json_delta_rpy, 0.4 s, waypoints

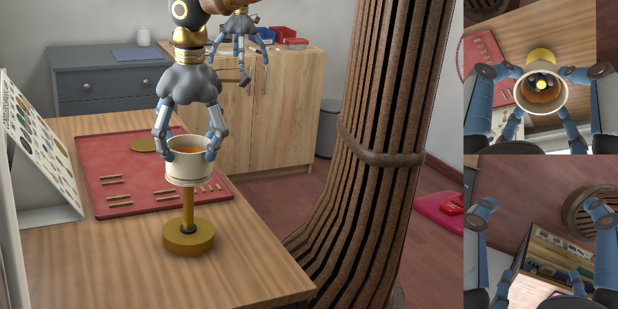R 297 -498 160, 0 0 -100, 0 100 0, 195, tips 0 -110 179, 109 0 179, 0 109 179, -109 0 179. L 505 517 240, 0 0 -100, -71 70 0, 94, tips 0 57 178, 56 0 178, 0 -56 178, -57 0 178. Base. Camera 521 1506 681, -10 -90 -42, -100 9 4

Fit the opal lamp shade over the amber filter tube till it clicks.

{"right": {"position": {"x": -0.1, "y": -0.1, "z": 0.0}, "thumb": {"thumb_x": 0.0, "thumb_y": 0.1, "thumb_z": 0.0}, "index": {"index_x": -0.1, "index_y": 0.0, "index_z": 0.0}, "middle": {"middle_x": 0.0, "middle_y": -0.1, "middle_z": 0.0}, "ring": {"ring_x": 0.1, "ring_y": 0.0, "ring_z": 0.0}}, "left": {"position": {"x": 0.1, "y": 0.2, "z": -7.2}, "grip": 0.40, "thumb": {"thumb_x": 0.0, "thumb_y": -8.1, "thumb_z": -1.7}, "index": {"index_x": -12.7, "index_y": -0.2, "index_z": -2.7}, "middle": {"middle_x": 0.0, "middle_y": 12.6, "middle_z": -2.9}, "ring": {"ring_x": 13.0, "ring_y": 0.7, "ring_z": -3.0}}, "base": {"forward": 0.1, "left": 0.0, "turn_left": 0.0}}
